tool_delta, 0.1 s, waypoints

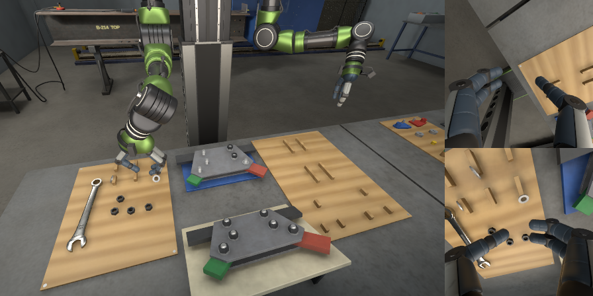R -213 460 439, 1 100 0, 100 -1 4, 29, tips 0 -23 129, 12 23 131, -12 23 131. L 492 373 791, 0 100 1, -31 0 -95, 55, tips 0 37 146, 12 -35 146, -12 -36 146. Base. Camera 537, 2 63 77, 100 -4 0

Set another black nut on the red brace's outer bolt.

R466439505501499509499t500500500i500501500m500500500 L500500500500500500501i500500500m500500500 B500500500
